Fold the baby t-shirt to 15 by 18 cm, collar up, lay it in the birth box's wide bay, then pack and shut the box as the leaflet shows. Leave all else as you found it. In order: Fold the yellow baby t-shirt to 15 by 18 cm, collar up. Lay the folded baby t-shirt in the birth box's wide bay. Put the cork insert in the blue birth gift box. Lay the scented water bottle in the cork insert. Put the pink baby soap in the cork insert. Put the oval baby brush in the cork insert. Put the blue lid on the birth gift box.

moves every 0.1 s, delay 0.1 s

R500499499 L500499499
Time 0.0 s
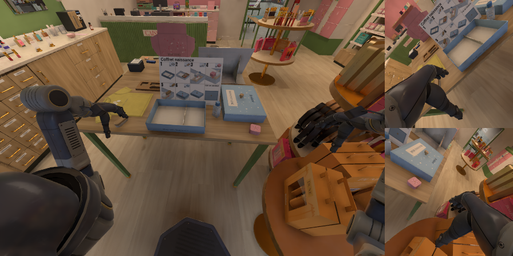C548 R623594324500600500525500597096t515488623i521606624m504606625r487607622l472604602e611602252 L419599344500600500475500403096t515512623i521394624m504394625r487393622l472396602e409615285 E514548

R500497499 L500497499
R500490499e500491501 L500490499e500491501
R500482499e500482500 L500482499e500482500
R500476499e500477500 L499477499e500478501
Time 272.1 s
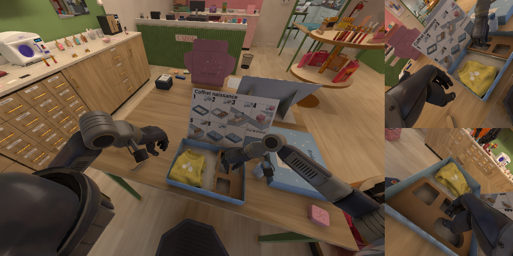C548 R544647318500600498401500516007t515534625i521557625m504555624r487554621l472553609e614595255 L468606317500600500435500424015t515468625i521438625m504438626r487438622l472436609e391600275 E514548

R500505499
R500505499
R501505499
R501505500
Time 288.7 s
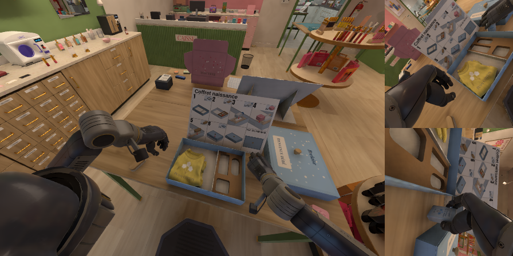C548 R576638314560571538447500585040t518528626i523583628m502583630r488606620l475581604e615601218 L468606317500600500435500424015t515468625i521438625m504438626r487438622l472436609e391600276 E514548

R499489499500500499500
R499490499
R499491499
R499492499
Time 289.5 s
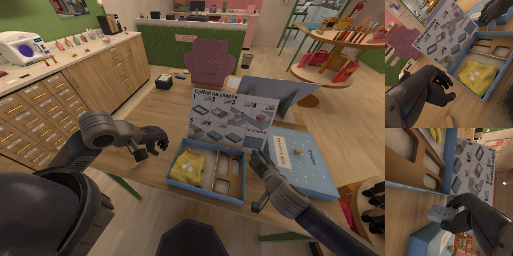C548 R575633313560570537447500585040t518528626i523583628m502583630r488606620l475581604e616600220 L468606317500600500435500424015t515468625i521438625m504438626r487438622l472436609e391600276 E514548

R499485499499498502500
R499478498498496503500
R498474498498495504500
R496476499498494504500
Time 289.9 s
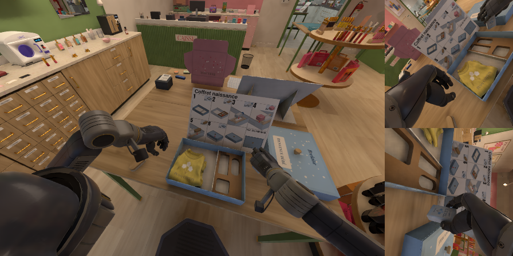C548 R575626313556573539443500582040t518528626i523583628m502583630r488606620l475581604e620593221 L468606317500600500435500424015t515468625i521438625m504438626r487438622l472436609e391600276 E514548

R495482500497493504500
R494489501496493505500
R493494502496493505500
R491496502496493505500
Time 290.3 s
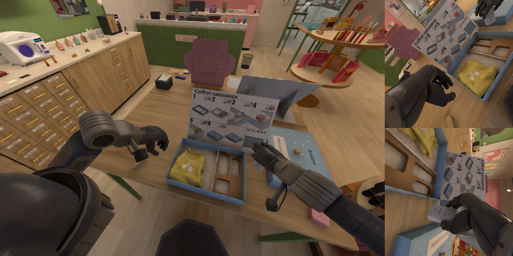C548 R572620314547579540435500576040t518528626i523583628m502583630r488606620l475581604e624584223 L468606317500600500435500424015t515468625i521438625m504438626r487438622l472436609e391600276 E514548

R490496502495493506500
R489496502494493506500
R488496503495492506500
R487497504495492505500
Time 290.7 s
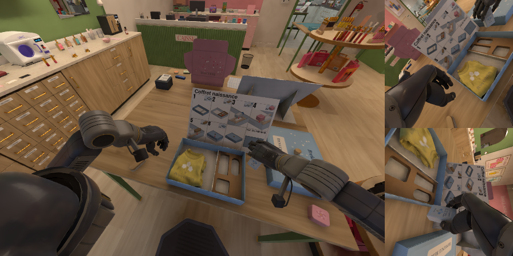C548 R567618315535586538427500568040t518528626i523583628m502583630r488606620l475582604e626577227 L468606317500600500435500424015t515468625i521438625m504438626r487438622l472436609e391600276 E514548

R487497504494492505500
R486497504493492506500e502484517
R487497503493492505500
R486497502493493505500
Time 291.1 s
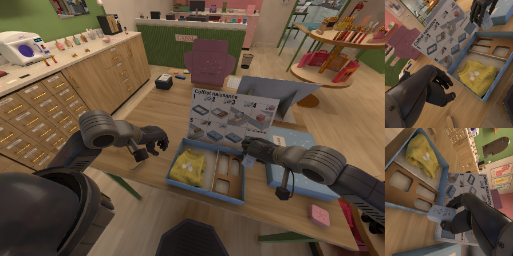C548 R561618317524592533419500559040t518528626i523583628m502583630r488606620l475582604e627572234 L468607317500600500435500424015t515468625i521438625m504438626r487438622l472436609e391600275 E514548

R486498502493493505500
R486499504493493505500
R485500506493493505500
R484501506492493505500
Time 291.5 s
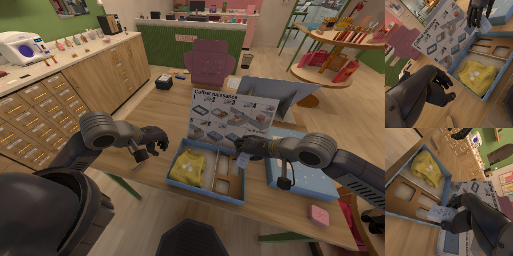C548 R554618319514596524413500549040t518528626i523583628m502583630r488606620l475582604e626571242 L468607317500600500435500424015t515468625i521438625m504438626r487438622l472436609e391600275 E514548

R484502506492493504500
R484503506492493504500
R484504506491493504500
R485505505492494504500e491502524
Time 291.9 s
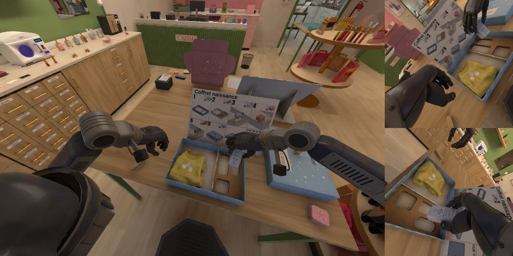C548 R547620321505599513408500539040t518528626i523583628m502583630r488606620l475582604e622573253 L468607317500600500435500424015t515468625i521438625m504438626r487438622l472436609e391600275 E514548

R487506504493494503500
R490507503493495502500
R492508502493496502500
R494513501495496502500
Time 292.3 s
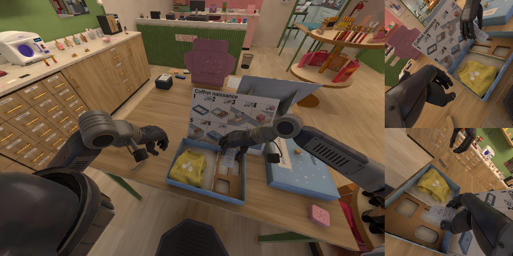C548 R542622323501600501405500532040t518528626i523583628m502583630r488606620l475582604e619574261 L468606317500600500435500424015t515468625i521438625m504438626r487438622l472436609e391600275 E514548

R496517500497497502500
R498515499497498501500
R498510499
R498505499
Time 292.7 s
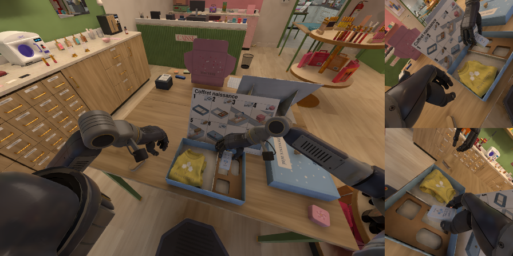C548 R540629323498600495404500528040t518528626i523583628m502583630r488606620l475582604e617579263 L468606317500600500435500424015t515468625i521438625m504438626r487438622l472436609e391600275 E514548

R499501499500500500500
hold
hold
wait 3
R501498500
